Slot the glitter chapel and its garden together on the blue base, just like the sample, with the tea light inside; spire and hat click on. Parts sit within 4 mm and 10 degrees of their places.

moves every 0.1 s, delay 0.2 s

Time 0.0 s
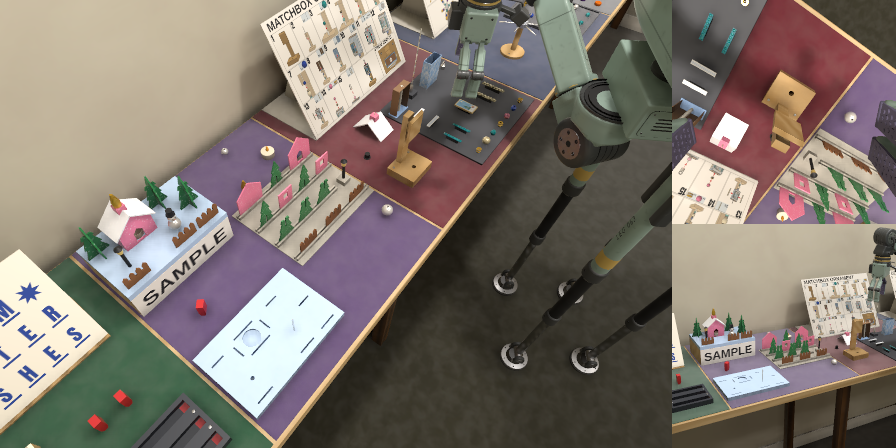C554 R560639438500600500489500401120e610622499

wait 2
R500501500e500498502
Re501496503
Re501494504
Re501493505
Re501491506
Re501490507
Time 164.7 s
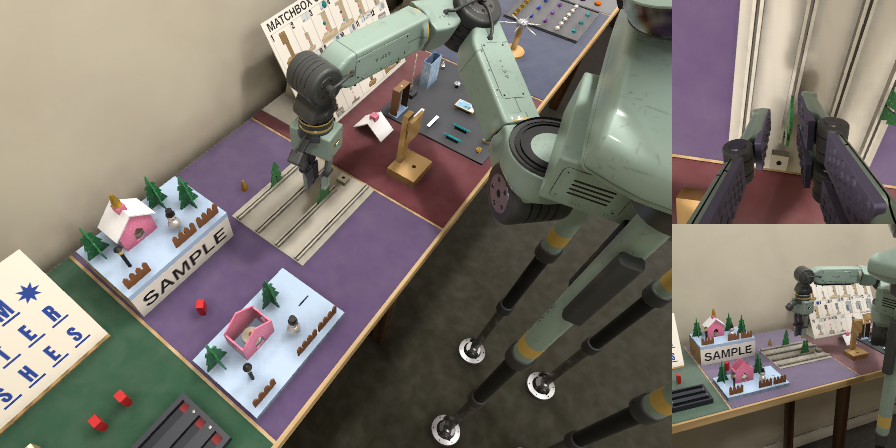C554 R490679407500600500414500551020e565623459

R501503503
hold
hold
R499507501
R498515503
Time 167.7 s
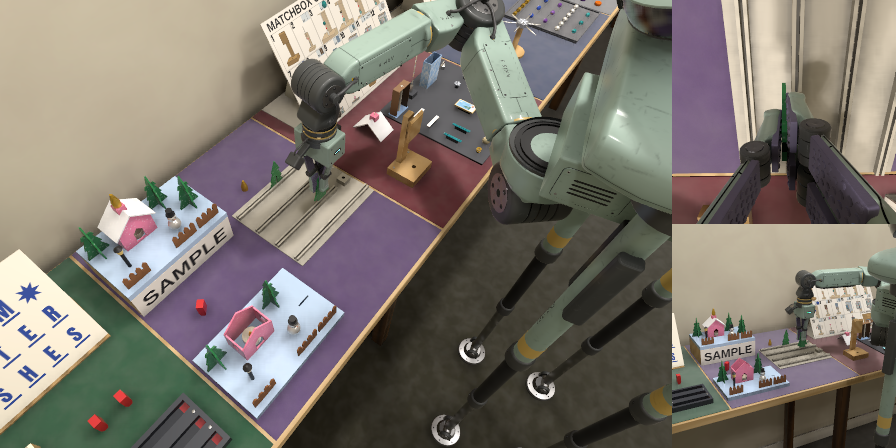C554 R491682404499600501422499563002e563622458

R492500445499500500500e452510484
R492503446e453506479
R492506447
R492507446
R492509447
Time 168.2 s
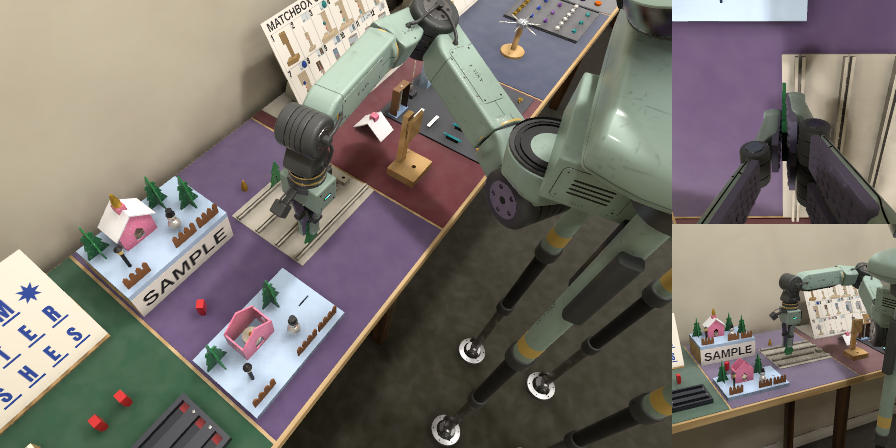C554 R486681375500600501422500562002e539621449

R493511454
R495516468
R497519483
R499513494
hold
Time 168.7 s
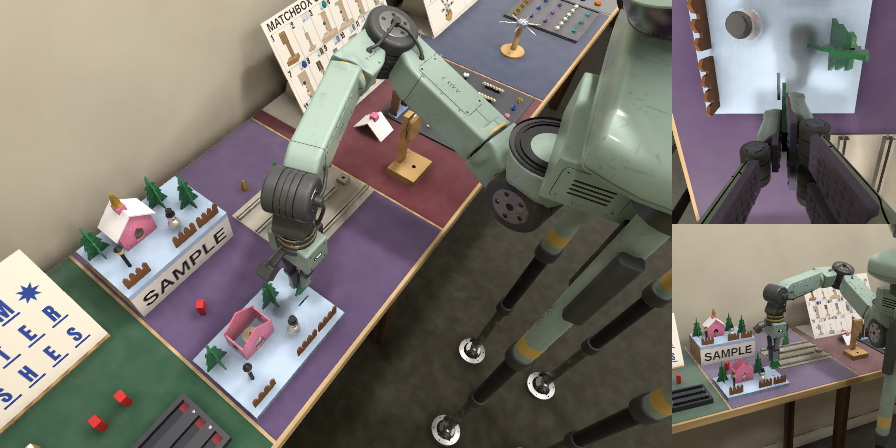C554 R483687351500600501422499562002e519620433

hold
hold
hold
R500501500
R500503500
R500505500
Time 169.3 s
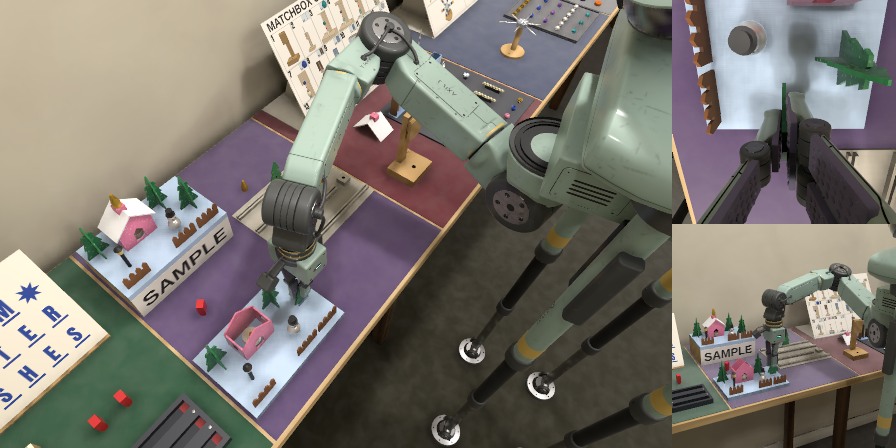C554 R483690349500600500422500562002e518621432

R500505501
R500505501
R500505500
R500505500
R500505500
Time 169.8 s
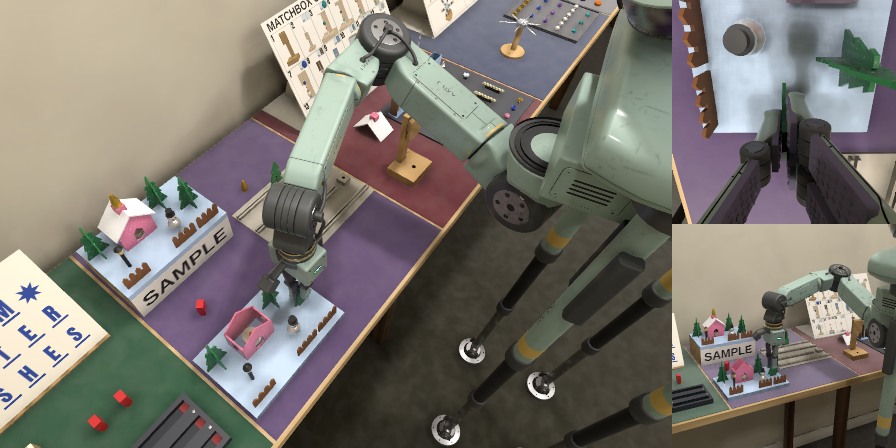C554 R483692349500600500422500562002e518622432

R500505500
R500505500
R500503500
hold
hold
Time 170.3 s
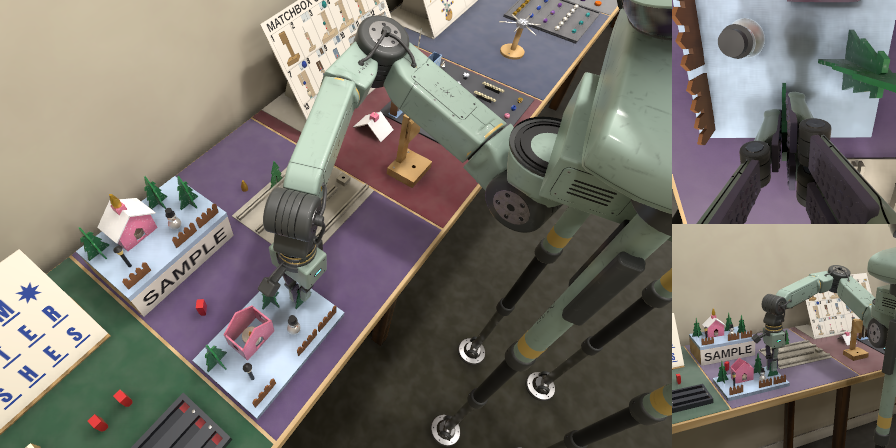C554 R483694349500600500422500562002e517623432

hold
R500501500500500500514
R500501500500500500508
hold
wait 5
R500498500
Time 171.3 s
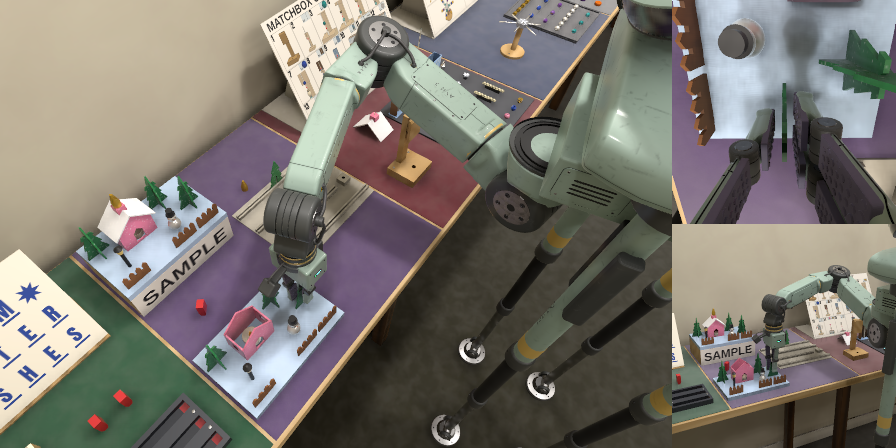C554 R483695349500600500422500562014e517623432

R500489500
R500477500
R500468500e504494501
R499465502e501504503
R498466510e504505507
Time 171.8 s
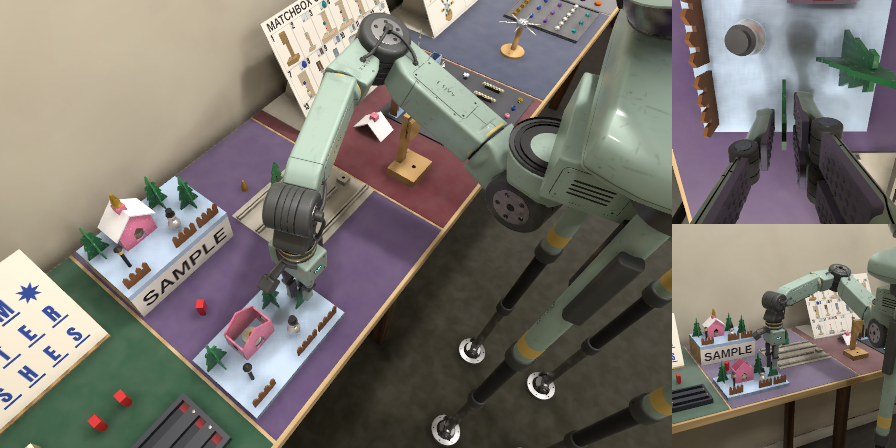C554 R483690349500600500422500562014e518621432

R496471519500500499506e511498511
R492481533
R489491546
R488499552
R488501554
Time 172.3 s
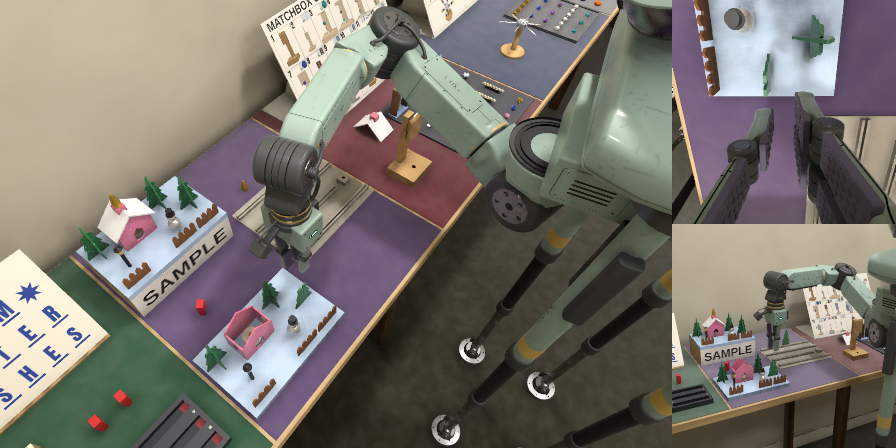C554 R481674357500600500422500562018e523621437

R488501554
R488501554
R487501555
R487501553
R487501553
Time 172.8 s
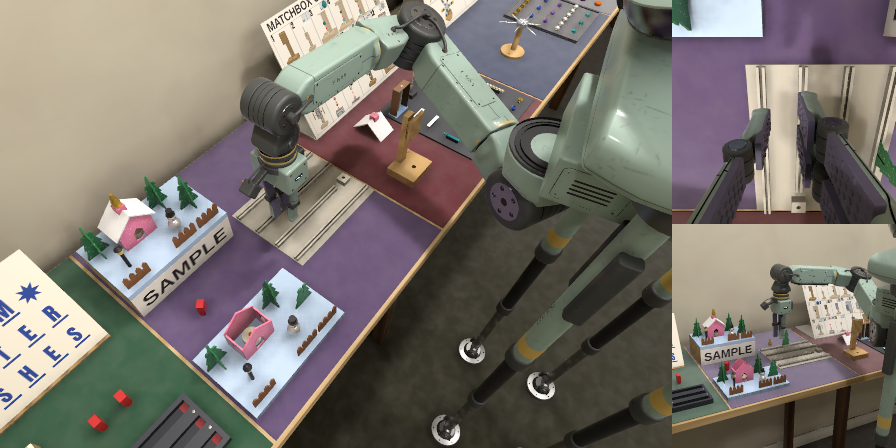C554 R474674386500600500422500562020e537626449

R488500553
R488500552
R489502548
R491508536
R495512521
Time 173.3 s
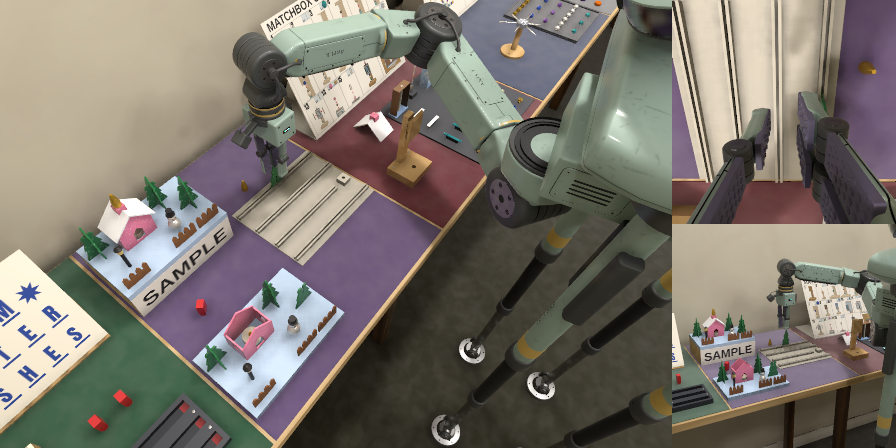C554 R468674413501600500422501562020e546629455

R497509510
R499503503
hold
hold
R499509501
